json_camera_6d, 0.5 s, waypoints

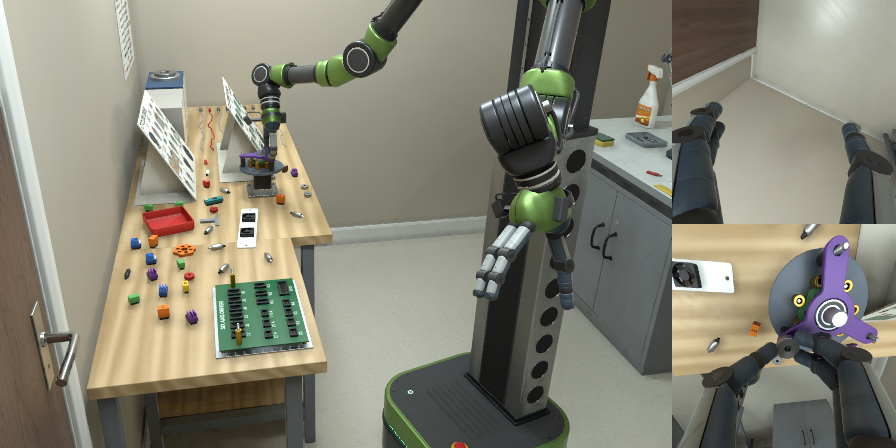R -202 -222 2079, -3 87 49, -22 -48 85, 16, tips 0 -15 145, 12 20 146, -12 18 146. L 260 94 892, -16 99 -3, 87 15 47, 126, tips 0 75 145, 12 -74 147, -12 -74 147. Base. Camera 1654, 1 -90 -43
{"right": {"position": [-0.202, -0.222, 2.079], "rotation": [-0.975, 0.088, -0.206, -0.223, -0.482, 0.847], "gripper": 0.016, "thumb": [0.000, -0.015, 0.145], "index": [0.012, 0.020, 0.146], "middle": [-0.012, 0.018, 0.146]}, "left": {"position": [0.260, 0.094, 0.892], "rotation": [-0.464, -0.047, 0.885, 0.872, 0.154, 0.465], "gripper": 0.126, "thumb": [0.000, 0.075, 0.145], "index": [0.012, -0.074, 0.147], "middle": [-0.012, -0.074, 0.147]}, "base": [0.000, 0.000, 0.000]}

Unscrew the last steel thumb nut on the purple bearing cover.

{"right": {"position": [-0.202, -0.222, 2.081], "rotation": [-0.750, 0.284, -0.597, -0.660, -0.390, 0.643], "gripper": 0.001, "thumb": [0.000, -0.002, 0.140], "index": [0.012, 0.011, 0.143], "middle": [-0.012, 0.008, 0.143]}, "left": {"position": [0.260, 0.094, 0.892], "rotation": [-0.464, -0.049, 0.884, 0.872, 0.153, 0.466], "gripper": 0.126, "thumb": [0.000, 0.075, 0.145], "index": [0.012, -0.074, 0.147], "middle": [-0.012, -0.074, 0.147]}, "base": [0.000, 0.000, 0.000]}
